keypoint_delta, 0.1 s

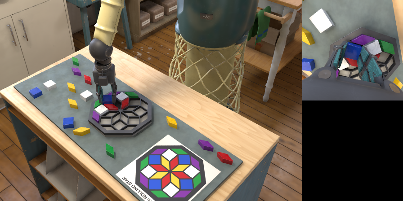R -188 923 1076, 1 100 0, 100 -1 -1, 40. Base. Camera 987, -1 66 75, 100 1 0

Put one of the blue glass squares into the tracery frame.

R500502500505500500493500500 B500500500
